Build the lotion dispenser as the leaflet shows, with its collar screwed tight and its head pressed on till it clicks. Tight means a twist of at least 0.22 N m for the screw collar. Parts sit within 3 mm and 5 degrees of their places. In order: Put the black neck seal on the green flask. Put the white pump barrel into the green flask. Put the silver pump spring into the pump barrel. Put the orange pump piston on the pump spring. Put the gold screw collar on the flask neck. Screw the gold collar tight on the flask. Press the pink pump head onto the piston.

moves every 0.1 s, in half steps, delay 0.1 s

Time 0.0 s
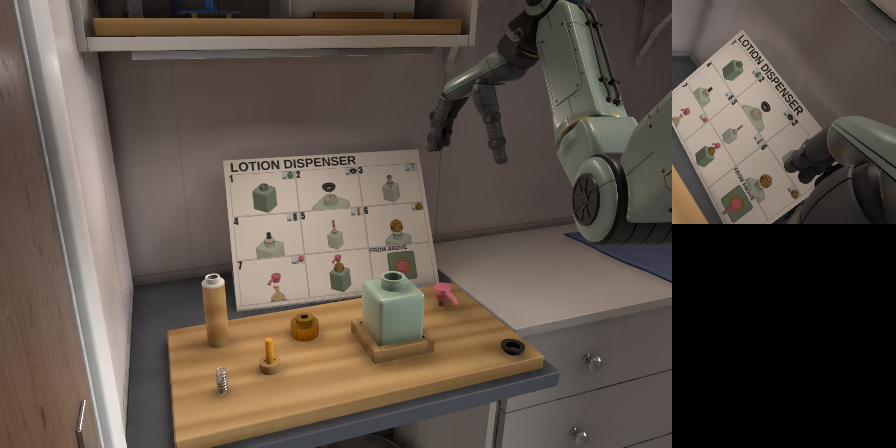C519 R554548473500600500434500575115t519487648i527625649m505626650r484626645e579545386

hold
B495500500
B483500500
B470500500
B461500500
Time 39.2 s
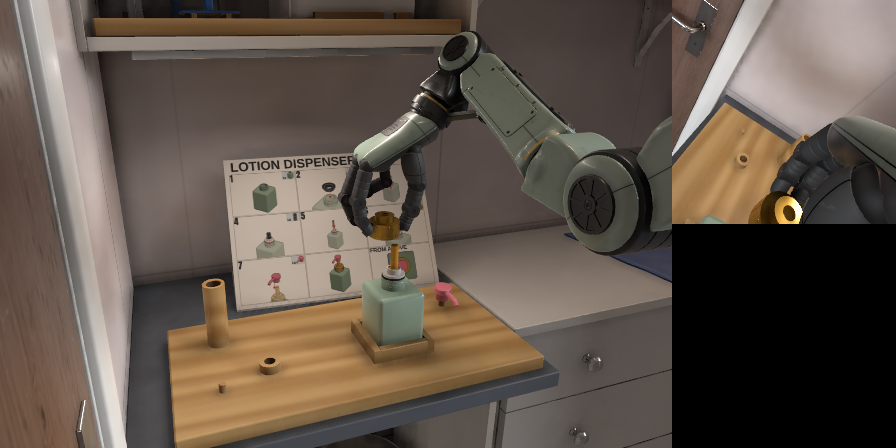C519 R519569438499600501402499478040t520527648i531587650m508586649r487551567e571541372

R514516498
R503504501
hold
R500498500499500498500
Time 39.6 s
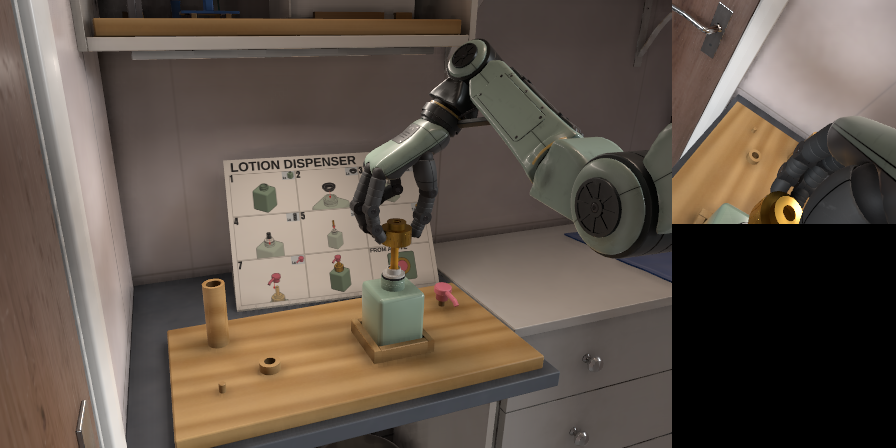C519 R522572437499600500403499475040t520527648i531587650m508586649r487551567e573541372

hold
hold
R500506500498496501500
R499512498498492501500
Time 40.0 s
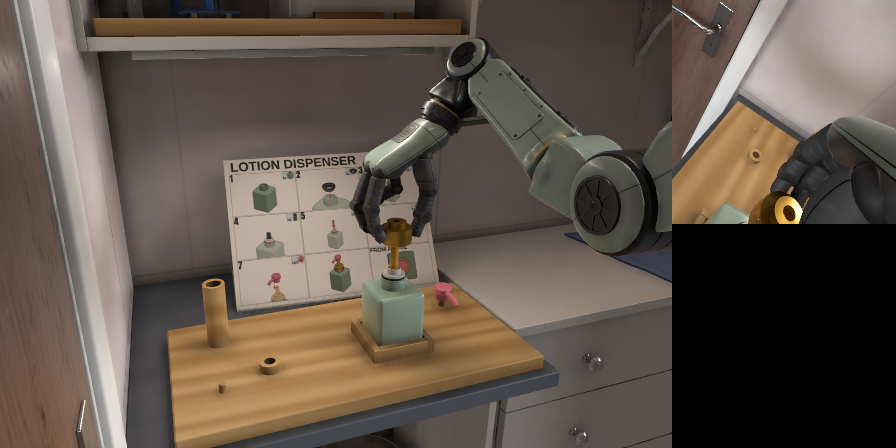C519 R522572437500600499403500475040t520527648i531587650m508586649r487551567e573541372

R500518500500484500500
R500524500500478500500
R498526501500472500500
R498530501500468500500
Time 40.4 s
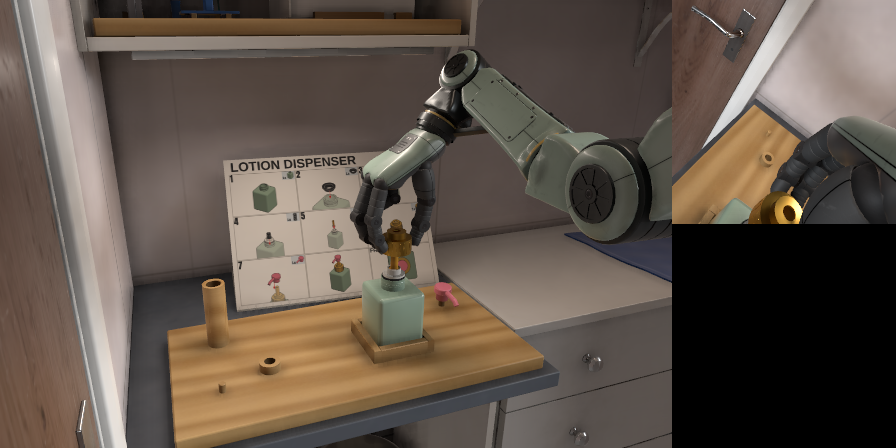C519 R522576437500600499407499464040t520527648i531587650m508586649r487551567e572539374

R500530500500468500500
R501530502500470500500
R499530503500470500500
R498530501500470500500
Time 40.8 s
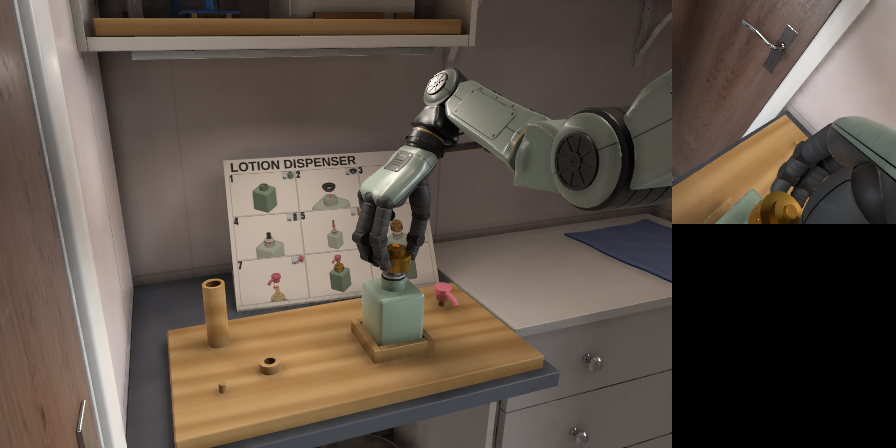C519 R522583438500600498419499441040t520527648i531587650m508586649r487551567e569532378

R500524500502476499500
R500516500502482499500
hold
R501504502500498500500
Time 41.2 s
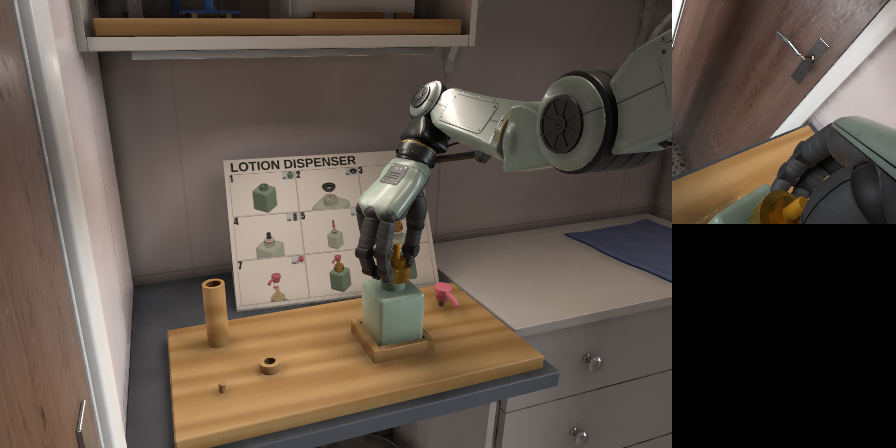C519 R521588437500600499430499428040t520527648i531587650m508586649r487551567e566524383

hold
R502500499
Ri499495499r500501500
hold
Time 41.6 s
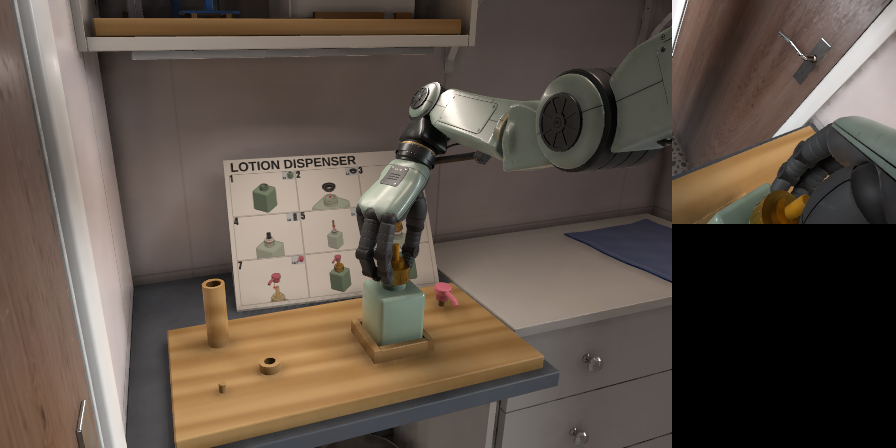C519 R521588438500600499431499428040t520528648i531587650m508586650r487551567e566523383

R500500500500502500500t501508499m500495499
R497502499500516500500t501510498i499494499m500494499
R494502495500530500500
R496500495500544500500
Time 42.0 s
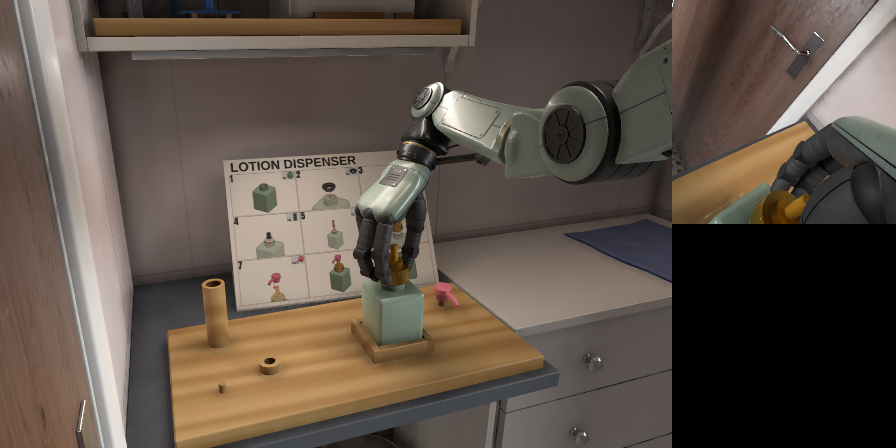C519 R521588437500600499425500434039t519528648i531586650m508586650r487552567e567526382

R497500497500552500500
R497500497500554500500
R497500499500558500500
R497502499501568502500
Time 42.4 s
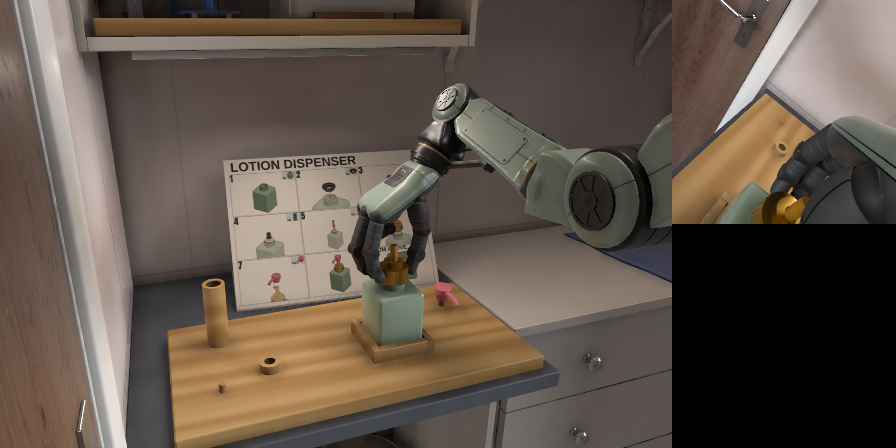C519 R521588437501600499406501467039t519527648i531585649m508585650r487552567e572540372

R499500498501576502500
R499500498500578500500
R497502499500578500500
R497500499502578499500
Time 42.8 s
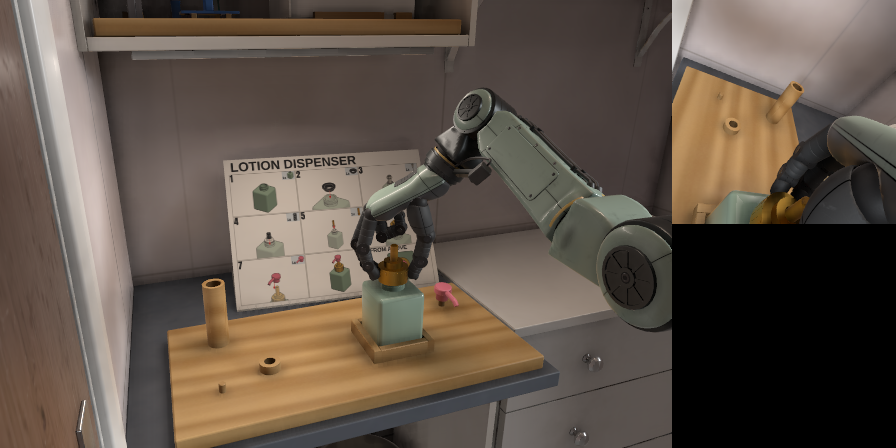C519 R521588437500600499401500516039t519527648i531585649m508585650r487552567e576554359

R497500499502576499500
R497500499500576500500
R496500499499574498500t503512498
R496500501501572497500
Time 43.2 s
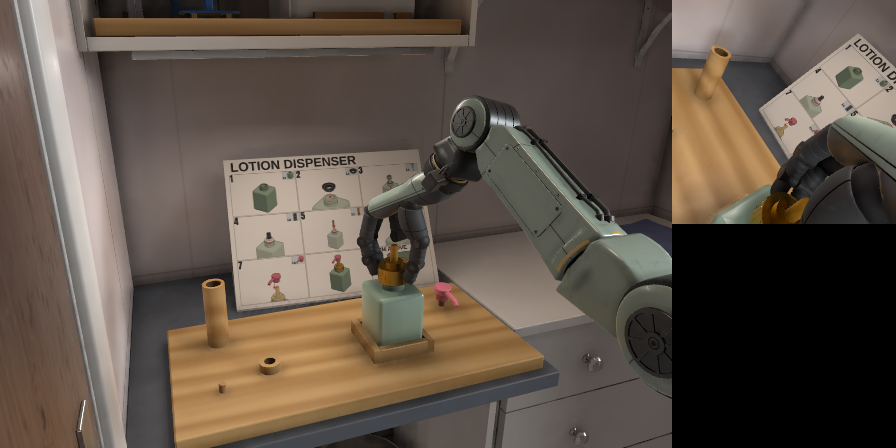C519 R521588437499600498432501573039t519527648i531585649m508585650r487552567e576562346

R498500501501572497500
R497500499501574497500
R496500499501574497500
R498500501501572497500
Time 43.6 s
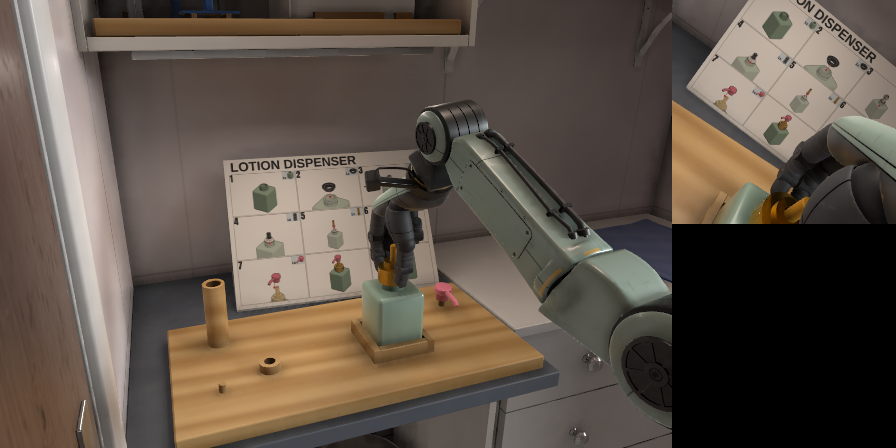C519 R521588437499600498480501598039t519527648i531585649m508585650r487552567e571564340

R498500501501572497500
R496500501501576496500
R496500501499578496500
R498500501499578498500
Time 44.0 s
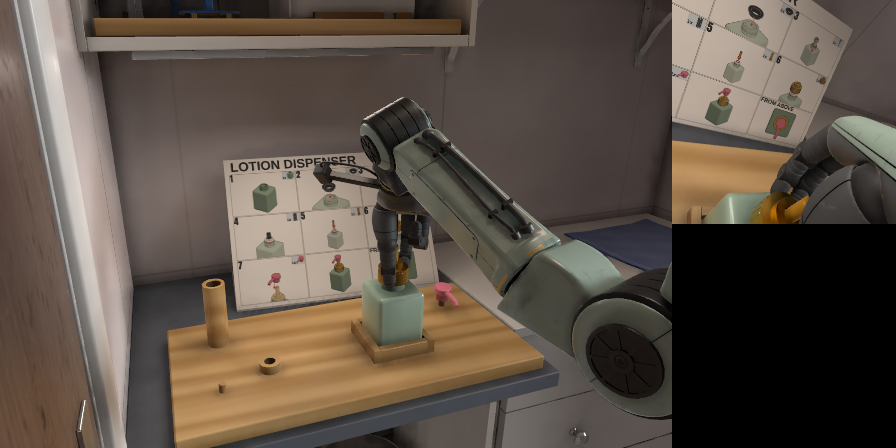C519 R521588437499600499529501596039t520527648i531586649m508585650r487552567e563561341

R498500501499580498500
R498500501499580496500
R498498501499554496500
R498498501499522498500
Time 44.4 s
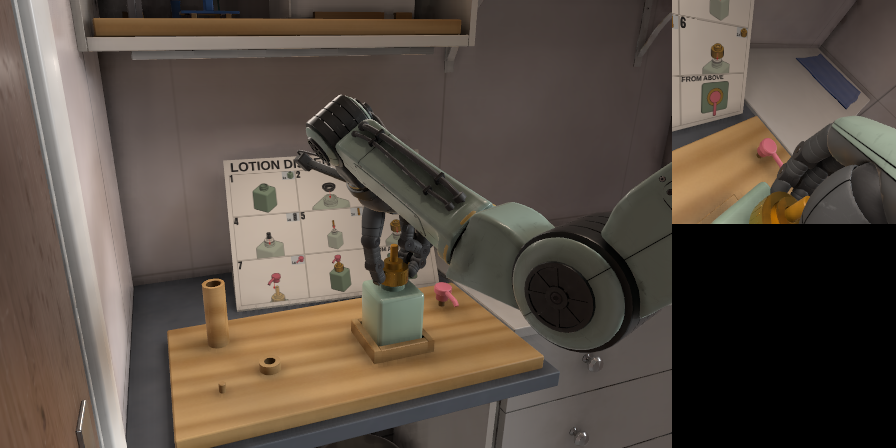C519 R521588437499600499581501559039t520527648i531586649m508585650r487552567e553551350

hold
hold
hold
Rt502509499m500496499
Rt501504500i500498500m500498500
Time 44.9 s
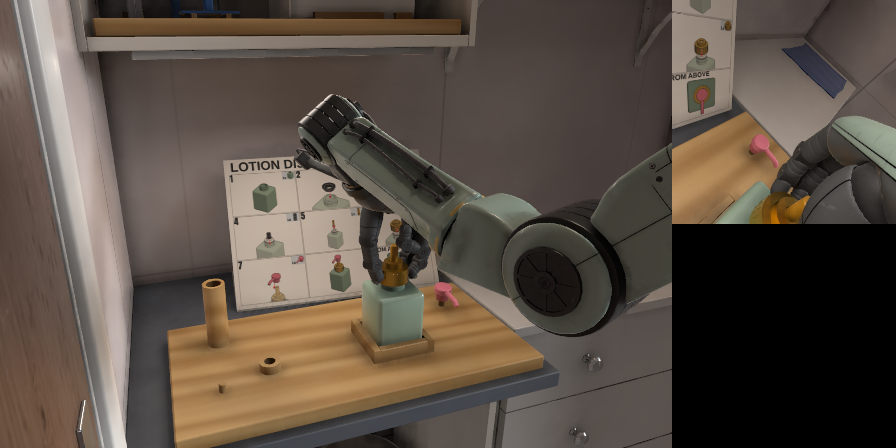C519 R520588437500600499584501555039t520527648i531586649m508585650r487552567e551549351

R501498502500498500500t500499500i500501500m500501500
R501500502502492499500
R501500502502464499500t500499500i500501500
R500500500500434500500i500501500m500501500
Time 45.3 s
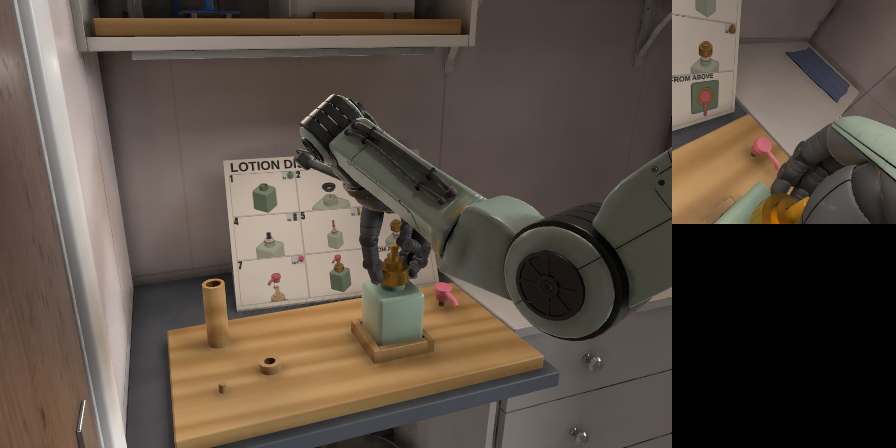C519 R520588437500600500580500560043t519525649i531587650m508587650r487552567e551550351

R501500497500422500500t500498500i500503500m500502500
R501500497501420502500t500497500m500504500
R502502499501422502500t500498500i500501500
R500502500501424502500i500501500r500498503
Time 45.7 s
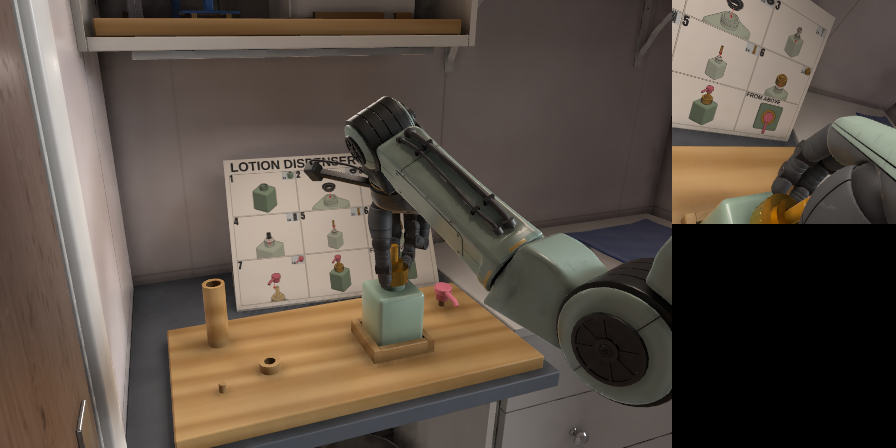C519 R520588437500600500533500594048t520523649i531589650m508590650r487552567e561559343

R500502500501426502500t500499500r500497507
R502502499501428502500r500497509
R502500499501428502500r500498508
R503500501501426502500r500500505
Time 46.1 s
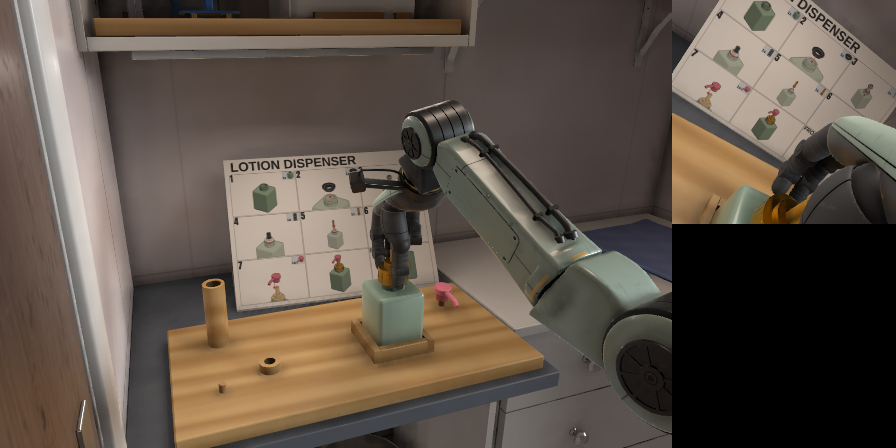C519 R520588437501600500478500598049t520522649i531590650m508591650r487549575e570564339

R501500502499426503500r500500503
R500502500498428501500r500500502
R500502500498428501500
R502500499499426503500
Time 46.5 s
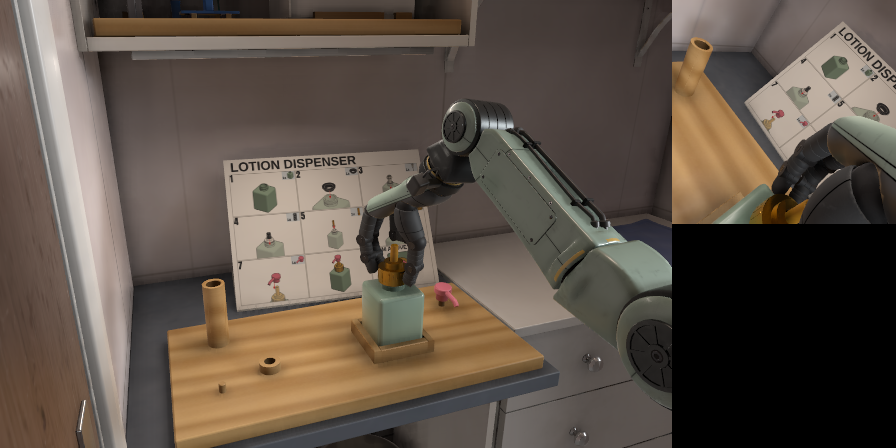C519 R520588437501600501430500571050t520522649i531590650m508591650r487548579e575563344

R502498499499424503500
R500500500498422501500
R501500502498420501500
R501500502498420501500
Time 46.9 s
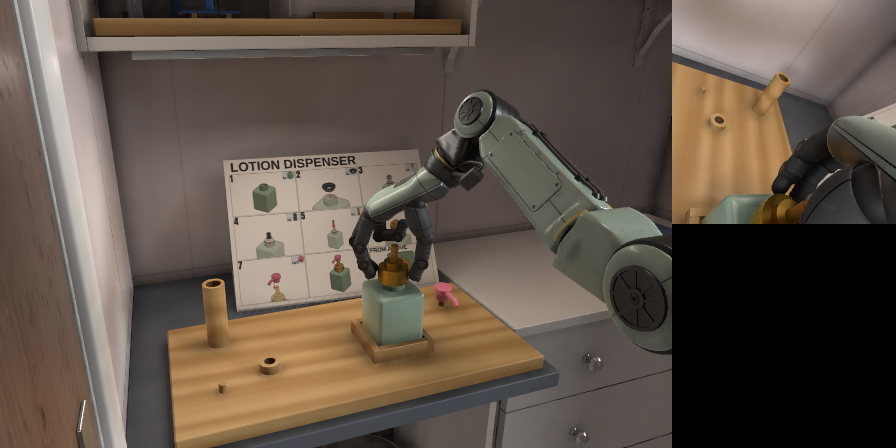C519 R521588437501600501402500521050t520522649i531590650m508591650r487548579e576557355

R500498500496422501500
R502498499496428501500
R502498499498434501500
R499498498500442500500
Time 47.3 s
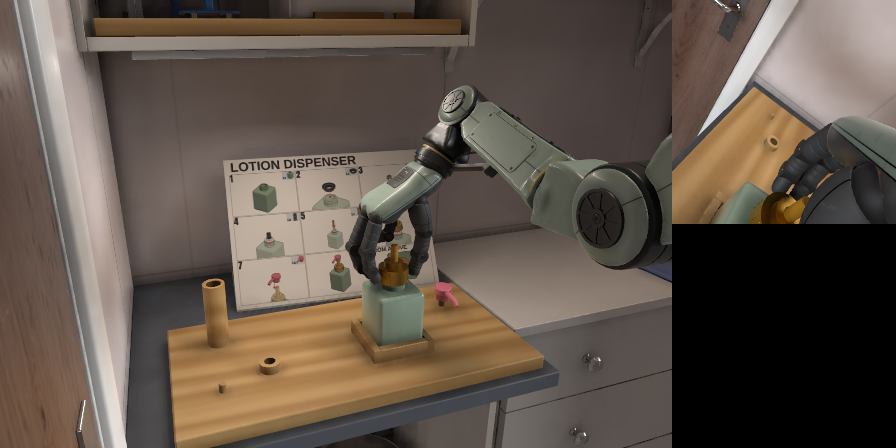C519 R521588437500600500407500464050t520522649i531590650m508591650r487548579e573543370

R499498498499450498500
R499498498499452498500
R500498500500458500500t500502500i500499501m500498500
R500498500500474500500t500505500i500496501m500494500
